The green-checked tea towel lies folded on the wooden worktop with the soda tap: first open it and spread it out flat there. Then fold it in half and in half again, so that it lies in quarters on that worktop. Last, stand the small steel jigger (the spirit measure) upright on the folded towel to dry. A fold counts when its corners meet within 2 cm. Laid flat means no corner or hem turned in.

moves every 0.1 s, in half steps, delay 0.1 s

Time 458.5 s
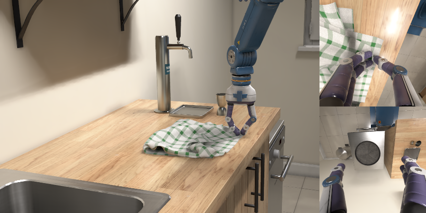C513 R593499740500600499458499409126t500425646i512574647m488574647e672431703 L557600589498600500596502471000t500510646i512491647m488494648e589476545

Li500508498
Lt500492497i500506497m500507497
Lt500488495i500507496m500510496
Lt500484493i500509495m500513494
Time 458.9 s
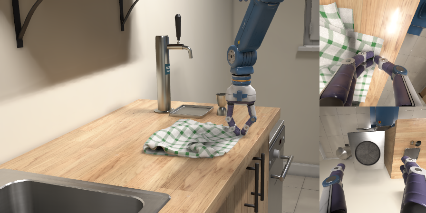C513 R593499740500600499458499409126t500425646i512574647m488574647e672431703 L557600589498600500596502471000t500511647i512494648m488494648e589476545

Lt500484493i500510495
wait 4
L512498489
hold
L511498491
hold
hold
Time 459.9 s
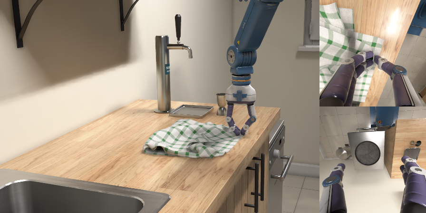C513 R593499740500600499458499409126t500425646i512574647m488574647e672431703 L557600589498600500596502471000t500510647i512494647m488494648e589476545

hold
hold
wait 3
L514496493500494500500
L517492497498488499500
